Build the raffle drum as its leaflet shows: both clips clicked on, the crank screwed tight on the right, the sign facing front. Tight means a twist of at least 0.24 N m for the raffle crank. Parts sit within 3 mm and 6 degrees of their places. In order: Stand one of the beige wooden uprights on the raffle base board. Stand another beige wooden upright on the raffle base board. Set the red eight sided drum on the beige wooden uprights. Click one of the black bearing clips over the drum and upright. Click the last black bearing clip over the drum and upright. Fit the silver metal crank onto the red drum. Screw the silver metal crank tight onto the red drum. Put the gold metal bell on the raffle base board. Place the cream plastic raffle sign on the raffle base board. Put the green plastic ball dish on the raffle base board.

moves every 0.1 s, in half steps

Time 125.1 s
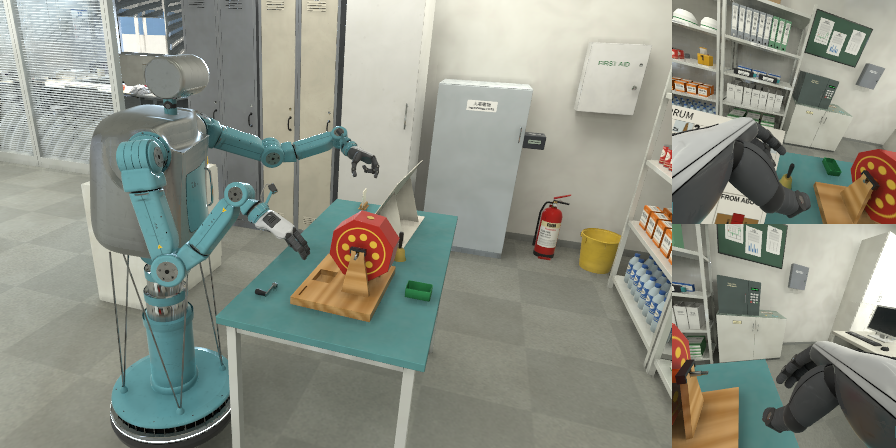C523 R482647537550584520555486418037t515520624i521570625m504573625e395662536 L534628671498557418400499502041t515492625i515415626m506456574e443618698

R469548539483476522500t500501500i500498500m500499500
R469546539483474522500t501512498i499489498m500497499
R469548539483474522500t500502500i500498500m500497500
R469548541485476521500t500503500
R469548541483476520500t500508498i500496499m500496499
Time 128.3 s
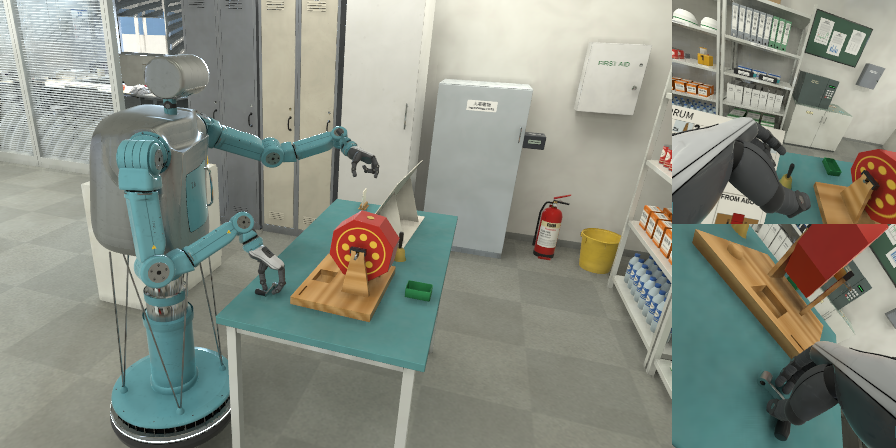C523 R458695570494599491595503470018t515531625i521564625m504563625e383664536 L534628671498557418400499502041t515492625i515415626m506456574e443618698

Rt500505500i500495500m500495500
Rt500505500i500495500m500495500
Rt500505500i500495500m500495500
Rt500505500i500495500m500495500
Rt500505500i500495500m500495500
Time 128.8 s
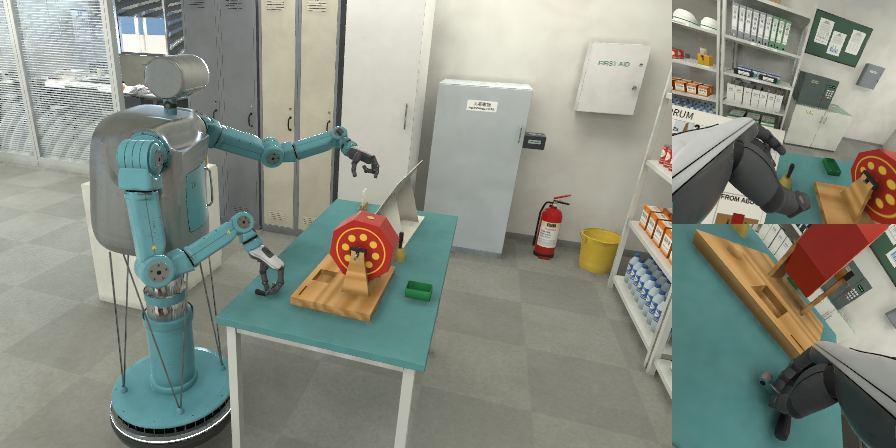C523 R458695570494599491595503470005t516537625i521558626m504556626e383664536 L534628671498557418400499502041t515492625i515415626m506456574e443618698

Rt500505500i500494500m500494500
Rt500500499i500494500m500499500
Rt500505498i500498499m500498498
Rt500510497i500496498m500497498
Rt501515495i500495496m500496497
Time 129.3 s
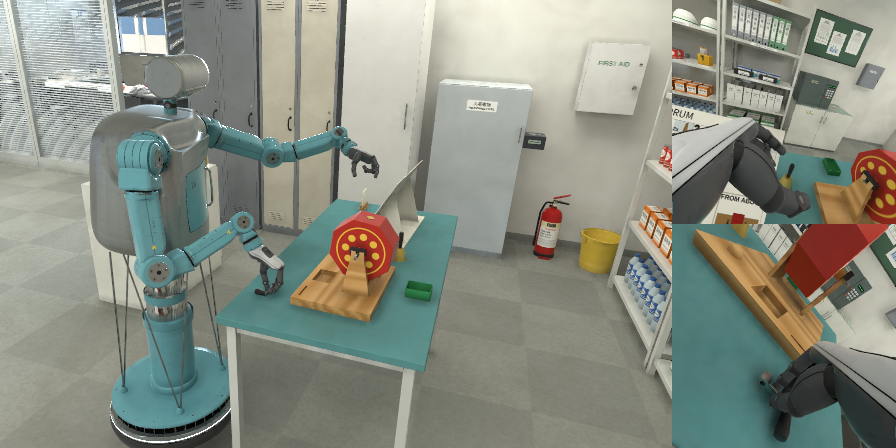C523 R458695570494599491595504470000t515539625i521554626m504554625e383664536 L534628671498557418400499502041t515492625i515415626m506456574e443618698

Ri499493497
Rm501495498
R500500500i499492497
hold
Rt501512496
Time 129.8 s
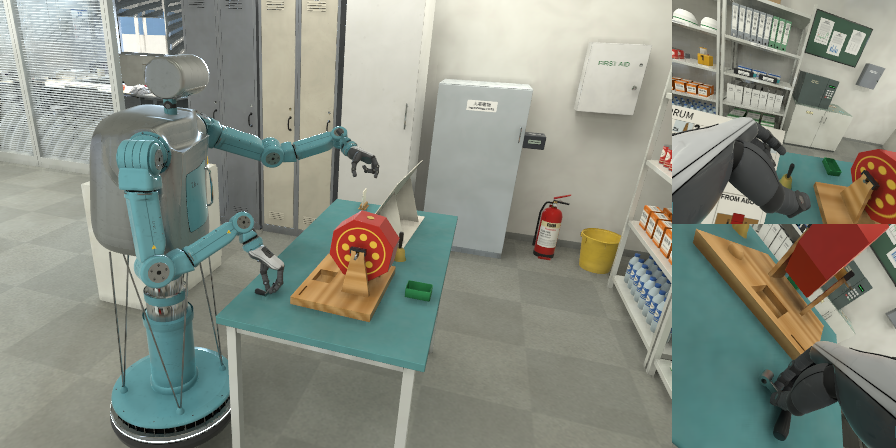C523 R458695570493599491595504471000t516540624i521555625m505554626e383664536 L534628671498557418400499502041t515492625i515415626m506456574e443618698

R500496500 L499500496t500498500i500502500
R501480498 L498492479502496501500t500493500i500508500
R504462495498498499500 L497484457502490501500t500489500i500512500
R512456483497490497500e522494477 L494474431502486501500t500489500i500512500
R521458467495480496500 L494466412503482499500t500490500i500512500
